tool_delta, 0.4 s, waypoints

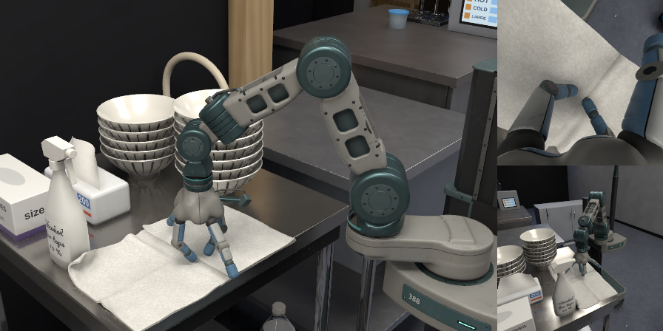R -97 740 1124, 0 100 0, -81 0 -59, 19, tips 0 -19 158, 124 0 138, 0 19 158, -124 0 138. Camera 1583, 0 43 90, 100 -1 0

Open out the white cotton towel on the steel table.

R500493501500500500486t500508500i500500500m500492500r500500500
